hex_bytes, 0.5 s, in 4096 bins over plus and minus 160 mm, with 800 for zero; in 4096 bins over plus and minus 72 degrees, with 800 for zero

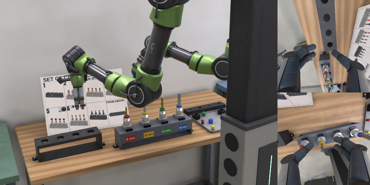R 0 642 1735, 5 100 6, 96 -7 27, 53, tips 0 -36 145, 12 34 146, -12 35 147. L -277 633 1601, 1 100 0, -14 0 99, 41, tips 0 29 145, 12 -28 147, -12 -29 147. Base. Camera 1690, -1 35 94, 100 3 0

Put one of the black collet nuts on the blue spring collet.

9F2D579258187E584593F800800800800800800800800800800800800800800800AC7800800800800800800800800800800800800
